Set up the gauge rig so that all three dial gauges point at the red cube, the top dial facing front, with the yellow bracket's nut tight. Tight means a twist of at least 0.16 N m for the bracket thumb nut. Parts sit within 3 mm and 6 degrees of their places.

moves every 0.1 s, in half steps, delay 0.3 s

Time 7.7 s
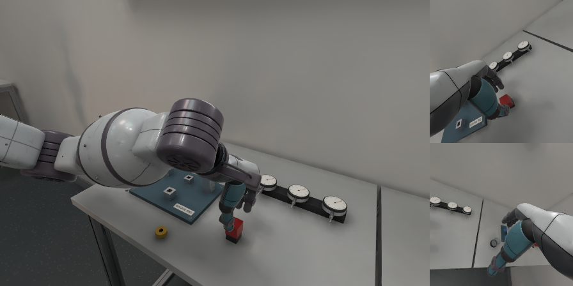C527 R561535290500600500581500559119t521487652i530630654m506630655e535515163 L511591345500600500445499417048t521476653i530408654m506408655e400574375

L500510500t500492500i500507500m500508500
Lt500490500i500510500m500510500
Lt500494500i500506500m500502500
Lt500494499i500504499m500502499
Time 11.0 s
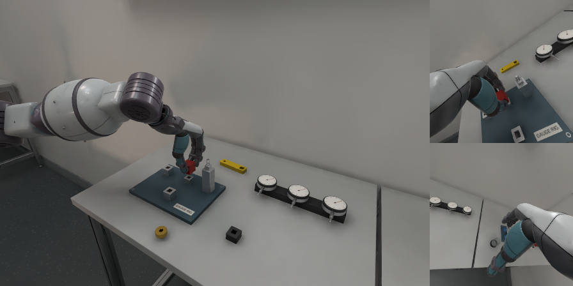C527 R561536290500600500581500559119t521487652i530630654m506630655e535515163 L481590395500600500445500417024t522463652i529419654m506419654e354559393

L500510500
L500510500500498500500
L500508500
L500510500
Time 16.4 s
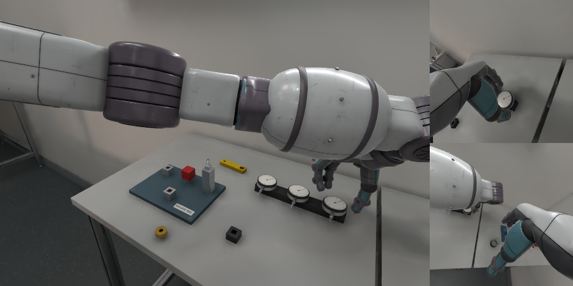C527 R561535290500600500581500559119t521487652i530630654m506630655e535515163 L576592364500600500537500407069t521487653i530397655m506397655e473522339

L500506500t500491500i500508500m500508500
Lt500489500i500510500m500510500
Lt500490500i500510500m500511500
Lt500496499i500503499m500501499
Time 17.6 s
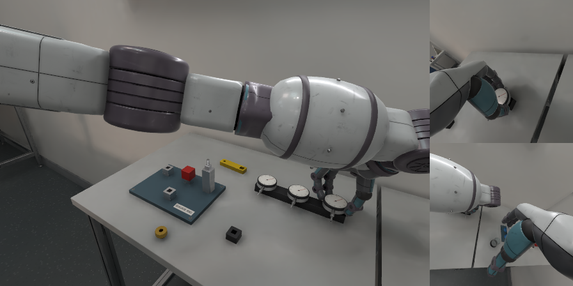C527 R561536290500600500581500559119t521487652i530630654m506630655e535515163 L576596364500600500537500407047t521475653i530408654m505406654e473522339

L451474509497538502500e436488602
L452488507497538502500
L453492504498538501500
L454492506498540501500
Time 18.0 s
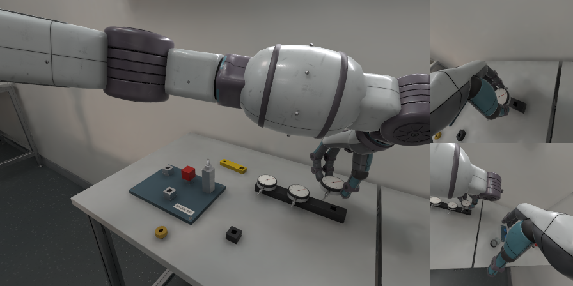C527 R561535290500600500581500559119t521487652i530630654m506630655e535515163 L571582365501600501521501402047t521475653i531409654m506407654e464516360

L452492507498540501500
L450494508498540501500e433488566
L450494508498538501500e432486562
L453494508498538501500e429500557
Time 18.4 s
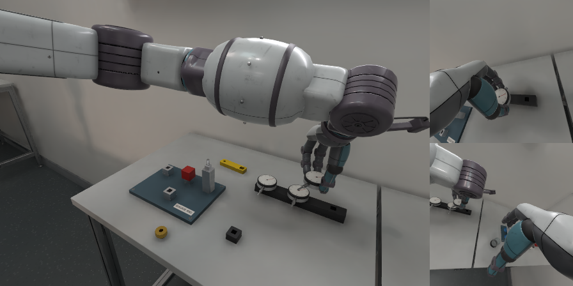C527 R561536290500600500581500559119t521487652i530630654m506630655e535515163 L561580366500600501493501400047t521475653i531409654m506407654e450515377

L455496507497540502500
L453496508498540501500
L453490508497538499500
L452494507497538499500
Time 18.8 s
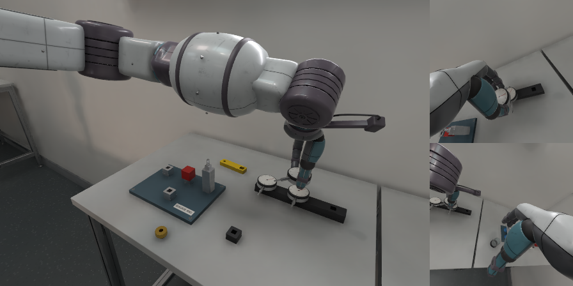C527 R561535290500600500581500559119t521487652i530630654m506630655e535515163 L550579367500600501465501406047t521475653i531409654m506407654e436513390

L452494507498538501500
L452494507498538501500e429484538
L453494508498540501500e428482536
L453494508497540499500e426484533
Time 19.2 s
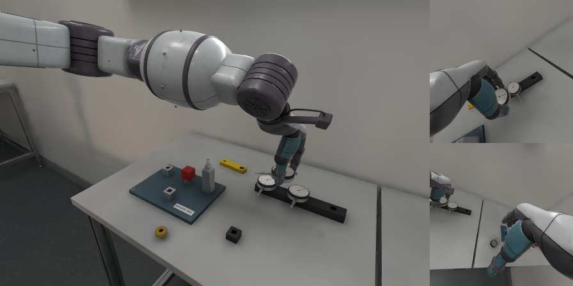C527 R561536290500600500581500559119t521487652i530630654m506630655e535515163 L541578368500600500440500420047t521475653i531409654m506407654e421513400

L452494507497538499500
L452492507497538499500
L452494507498540501500
L453494508498540501500
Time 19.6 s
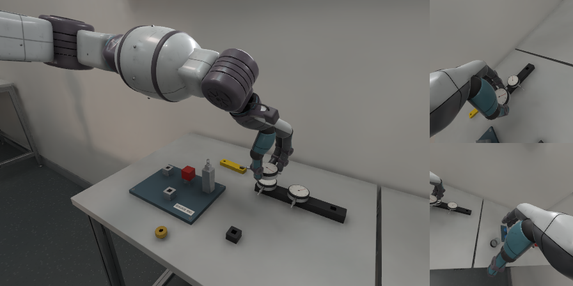C527 R561536290500600500581500559119t521487652i530630654m506630655e535515163 L531577370500600500419500441046t521475653i531409654m506407654e406510407

L455492507498538501500e435480517
L453494508498538501500e439478515
L453494508497538499500e439478512
L453494508497538499500
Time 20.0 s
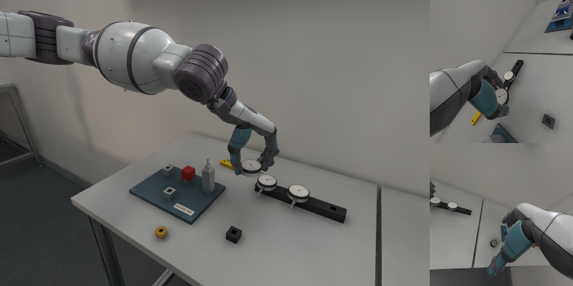C527 R561536290500600500581500559119t521487652i530630654m506630655e535515163 L520575371500600500406500466046t521475653i531409654m506407654e392507412

L453492508498540501500
L453494508498540501500
L453494508498538501500t504470492
L453494508498538501500
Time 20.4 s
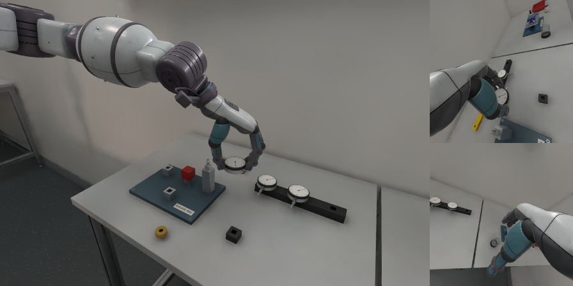C527 R561535290500600500581500559119t521487652i530630654m506630655e535515163 L511574372500600500400500493046t521475653i531409654m506407654e379503415

L455494507498538501500
L455494507498540501500
L454494510498540501500e467492500
L453494508498538501500e469494500
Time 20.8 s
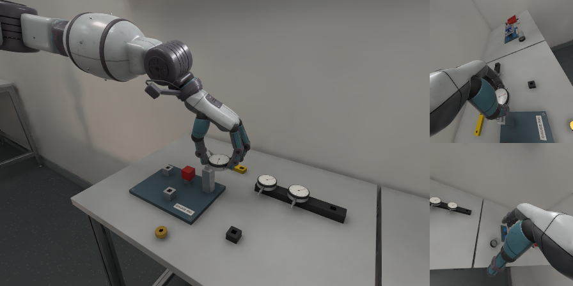C527 R561536290500600500581500559119t521487652i530630654m506630655e535515163 L500573373500600501402500522046t522475653i531409654m506407654e368500416

L455494507498538501500e474498500
L454496506499540503500
L456494509499540503500
L453500508499538503500
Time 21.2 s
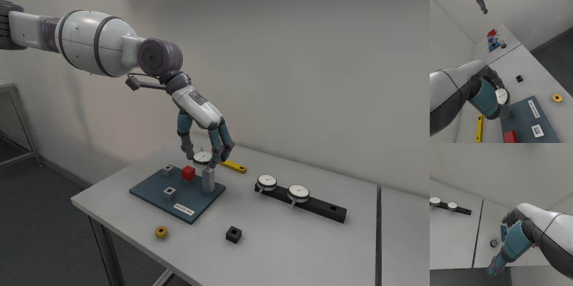C527 R561535290500600500581500559119t521487652i530630654m506630655e535515163 L490572375501600501413500549046t522475653i531409654m506407654e360499416

L453504508498538501500t502471493m501511498
L453510508498540501500
L453522508499540503500
L457548506499536503500t502472493i498518496e501512497
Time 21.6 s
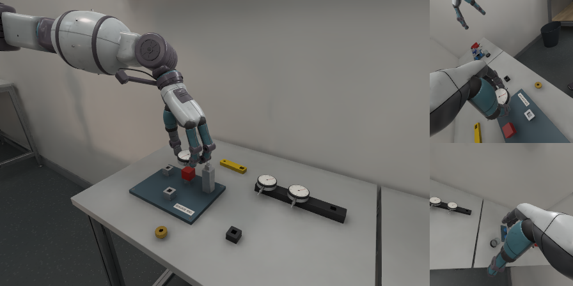C527 R561536290500600500581500559119t521487652i530630654m506630655e535515163 L480571376500600501430500572046t522475653i531409654m506407654e355500415

L461574506499532503500e506520498
L474576504499522503500t501473494m501510497e511524498
L489562502i499517496
L501532502
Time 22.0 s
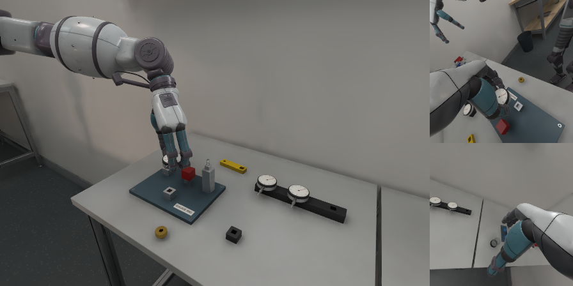C527 R561535290500600500581500559119t521487652i530630654m506630655e535515163 L471576377501600501453500588046t522475653i531409654m506407655e352503415

L499520498
L499508498
L500502500
hold
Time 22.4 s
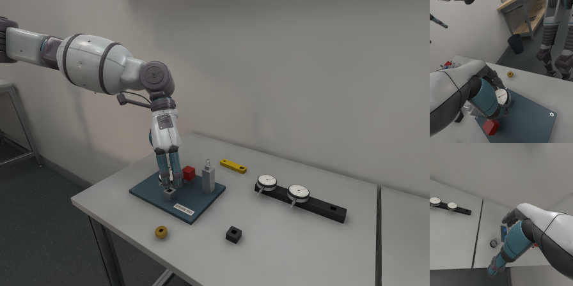C527 R561535290500600500581500559119t521487652i530630654m506630655e535515163 L467589378500600500462500592047t522476653i530409654m506408655e354507414

hold
hold
L500500500
L497502499501502497500
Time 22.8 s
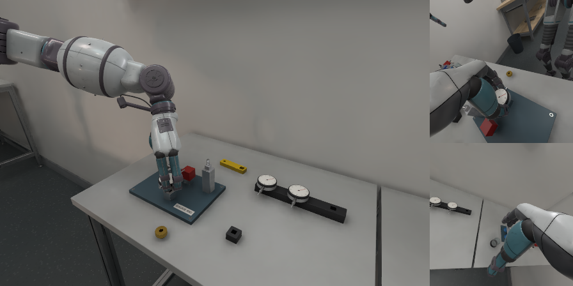C527 R561536290500600500581500559119t521487652i530630654m506630655e535515163 L467590378500600500462500592047t522476653i530409654m506408655e354507414

L496506498501504494500
L496508498
L499508498
L502508499
L502508499
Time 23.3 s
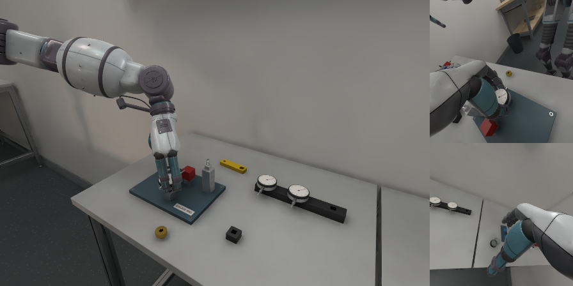C527 R561536290500600500581500559119t521487652i530630654m506630655e535515163 L467591378502600501463500593047t522476653i530409654m506408655e353508414

L500508500
L498510501
L498510501
L500510500
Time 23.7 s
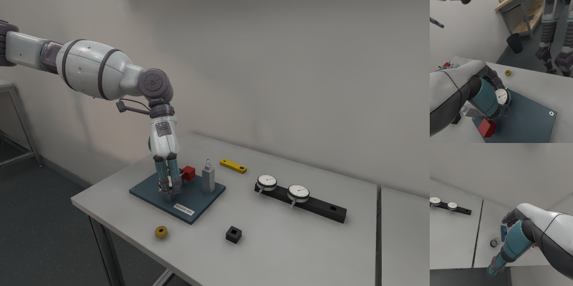C527 R561536290500600500581500559119t521487652i530630654m506630655e535515163 L467593377502600501463500593047t522476653i530409654m506408655e353509414

L500510500
L500508500
L500504500
hold
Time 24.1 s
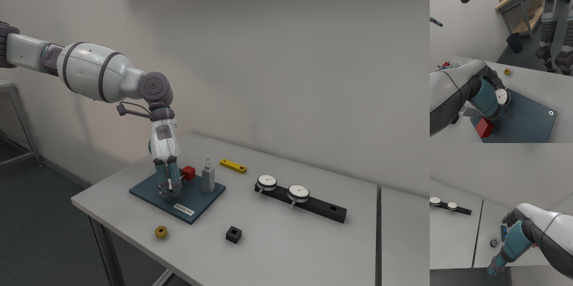C527 R561536290500600500581500559119t521487652i530630654m506630655e535515163 L467595377502600501463500593047t521476653i530409654m506407655e354510414

hold
L498502501t501476495i499515497m501509498
Lt500490498i500506499m500504499
Lt500501500i500499500m500499500
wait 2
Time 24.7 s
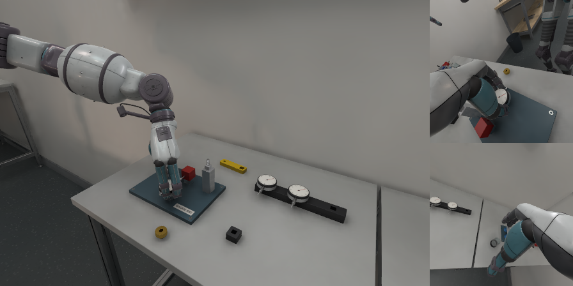C527 R561536290500600500581500559119t521487652i530630654m506630655e535515163 L467596377502600501463500593047t521476653i530409654m506407655e354510414

L500496500t500501500i500499500m500499500
L501474502t500502500i500498500m500498500
L506450501t500506500i500494500m500494500e498476504
L525430503500494500500t500509500i500491500m500492500e510470505
L548424505500488500500t500507500m500494500e528474506
L575436510499482503500t500503500m500498500e548484505
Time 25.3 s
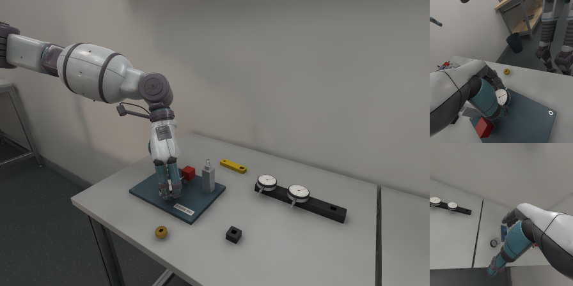C527 R561536290500600500581500559119t521487652i530630654m506630655e535515163 L467594377502600501463500593053t521479653i530406654m506404655e353509414

L592456515499476503500i499500500m500501500e564492504
L602474516500474500500i499500500m500500499e572496502
L602486516500474500500e574498498
L604494515500474500500i500499500m500499500e578500496
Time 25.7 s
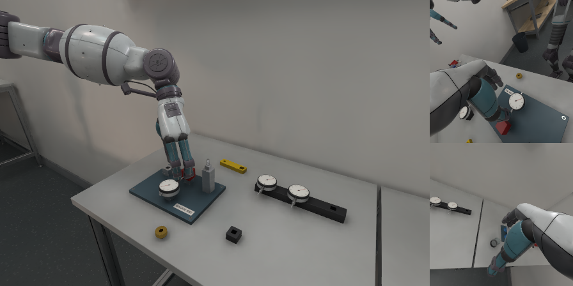C527 R560535289500600500581500559119t521487652i530630654m506630655e535515163 L476580379502600501456500590068t521486653i530398654m506397655e358504415

L604498515502474499500t500501500e578500493
L604506515502472499500e577504491
L605504516501472497500e575500488
L604512515501474497500e578504484
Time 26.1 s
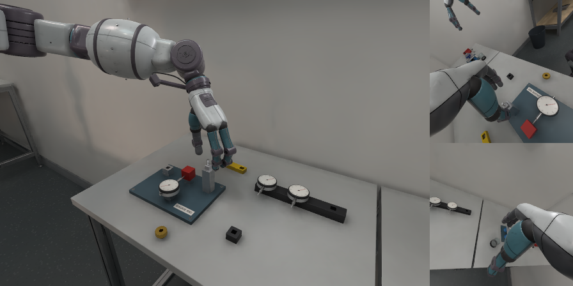C527 R561535290500600500581500559119t521487652i530630654m506630655e535515163 L498575382500600500440500580068t521486653i529398654m506397654e375503415

L600520515502474499500e578508481
L591540513502476499500e575516476
L578556512502480499500e565524476
L550556508502488496500e543526482
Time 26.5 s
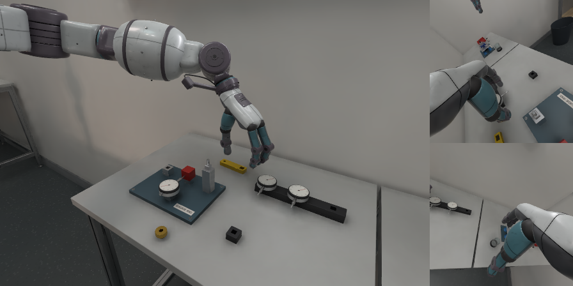C527 R561536290500600500581500559119t521487652i530630654m506630655e535515163 L519577385499600500425500567069t521487653i529397654m506397654e392504412

L521550503502494496500
L504530502
L498516501
L497510499
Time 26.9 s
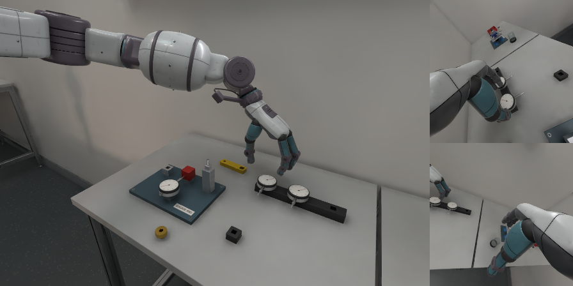C527 R561536289500600500581500559119t521487652i530630654m506630655e535515163 L536586387499600499417499556070t521487653i529397654m506397654e406508407

L500506500
hold
L500502500
hold
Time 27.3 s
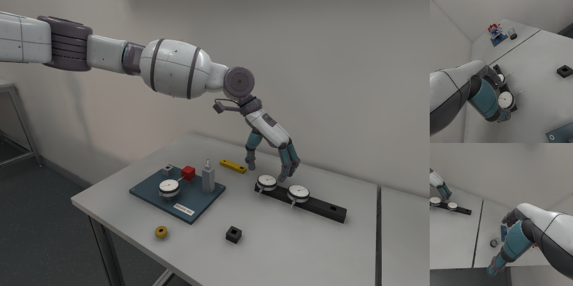C527 R560535290500600500581500559119t521487652i530630654m506630655e535515163 L536591388500600500416500555070t521487653i529397654m506397654e407511407

hold
L499518498499500503500
L500534496t500499500m500501500
L500540496
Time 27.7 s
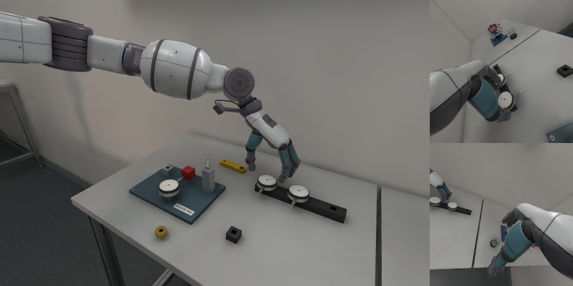C527 R561536290500600500581500559119t521487652i530630654m506630655e535515163 L536591388500600500416500555070t521487653i529397654m506397654e407511407

L501530502t500498500i500502500m500502500
L500520500t500495500i500505500m500505500
L500508500500498500500t500492500i500509500m500508500
Lt500490500i500510500m500510500
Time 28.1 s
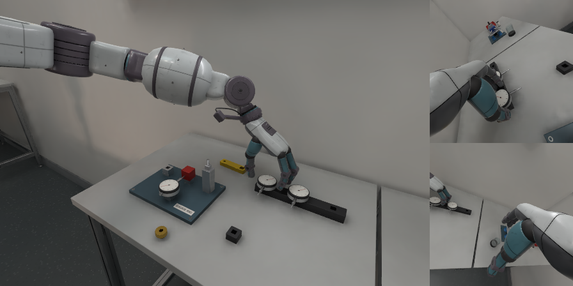C527 R561536290500600500581500559119t521487652i530630654m506630655e535515163 L536597387499600500416499555069t521487653i529397654m506398655e408514406

L500502500t500489500i500510500m500511500
Lt500499500i500501500m500499500
Lt501491498i500505499m500501499
L498498501t502478495i500512497m500505498
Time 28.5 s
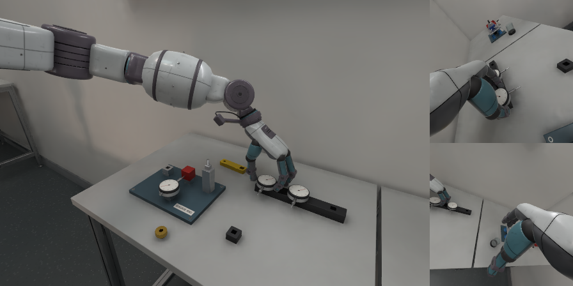C527 R561535289500600500581500559119t521487652i530630654m506630655e535515163 L536599387499600500416499554051t521478653i529406655m506406655e408515405

L498490501t502472493i500517496m500509497
L498460501t502475494i500517496e494472509
L492432503500496500500t502471493i499522495m501514497e484454515
L472418508500482500500e457442525
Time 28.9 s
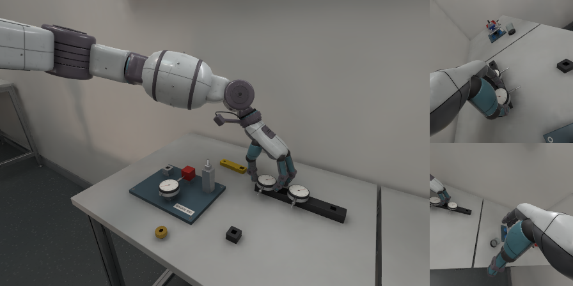C527 R561536290500600500581500559119t521487652i530630654m506630655e535515163 L536599387499600500416499554048t522475653i530408654m505406654e408515406

L450426510500470500500e432440531
L438444513500464500500i500520496m501512497e419444530
L433464514500462500500e421454524
L434476516498460501500e422462519
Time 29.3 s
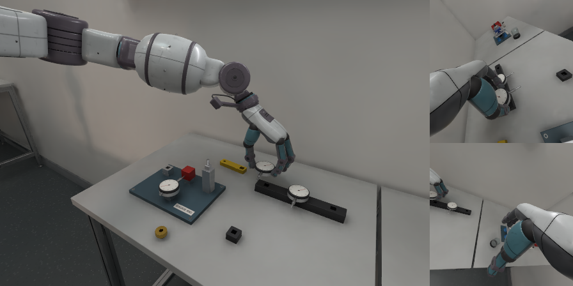C527 R561536289500600500581500559119t521487652i530630654m506630655e535515163 L532585388499600500412499547047t522475653i530409654m505407654e403507409

L436482515498460501500e426468514
L437482516500460500500
L435482517500460500500
L432484517498460501500
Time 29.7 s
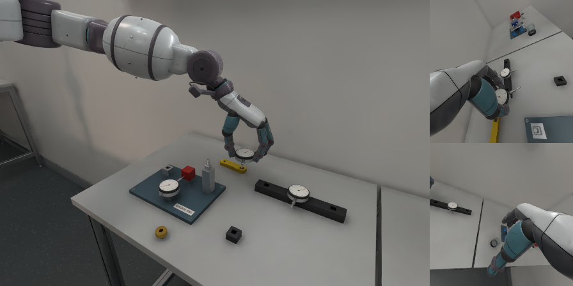C527 R561536290500600500581500559119t521487652i530630654m506630655e535515163 L518578391499600500402499520047t522475653i531409654m506407654e386497414

L435480517498462501500
L435478517501462502500
L434482516501460502500
L436484515500460500500e445494499
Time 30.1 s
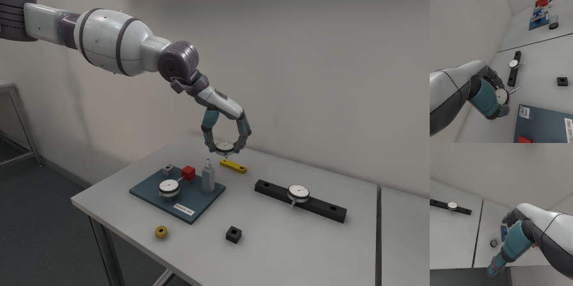C527 R561536290500600500581500559119t521487652i530630654m506630655e535515163 L505574395500600499400499491046t522475653i531410654m506407654e371493416

L437484516500460500500
L436488515501460502500
L437490516501460502500
L434500516499460503500
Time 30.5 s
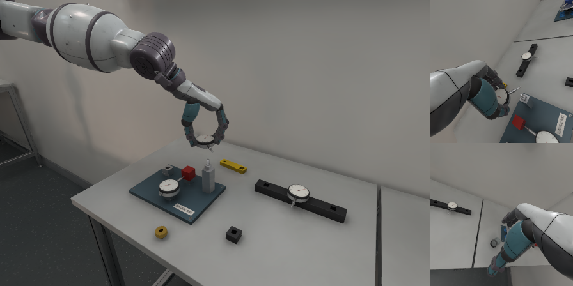C527 R561536290500600500581500559119t521487652i530630654m506630655e535515163 L491571399500600499407500462046t522475653i531410654m506407654e357493416

L434506516499462503500
L436516515499462503500
L439532515499462503500e472506494
L444564512499466503500e485514495
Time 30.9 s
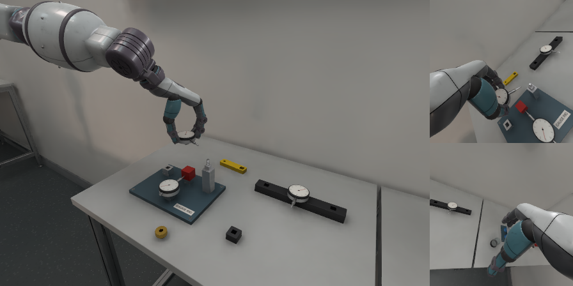C527 R561536290500600500581500559119t521487652i530630654m506630655e536515163 L477569402500600499422500437046t522475653i531410654m506407654e346493415

L454586510501472502500e495524496
L473584505501484502500e506526498
L490558504501494502500
L497536499
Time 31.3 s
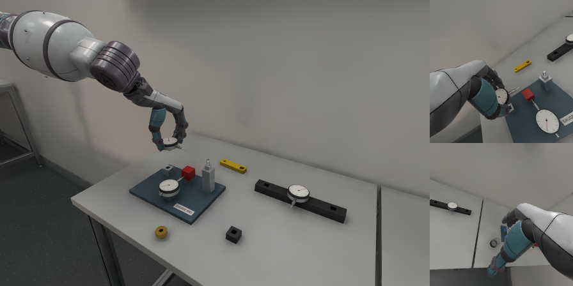C527 R561535289500600500581500559119t521487652i530630654m506630655e535515163 L465579405500600498441499419046t522475653i531410654m506407654e339495413

L499518498
L500506500
hold
Lt503471493i498518496
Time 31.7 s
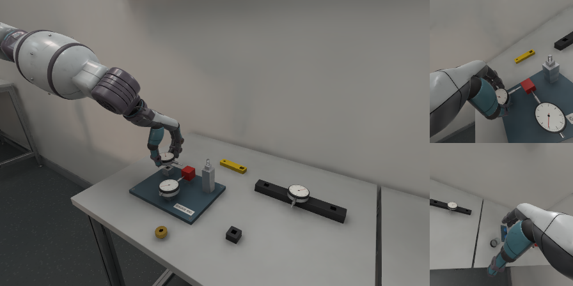C527 R561536290500600500581500559119t521487652i530630654m506630655e535515163 L462590405500600499446499416046t522475653i531410654m506407654e341500413

hold
L500498500500498500500
hold
hold
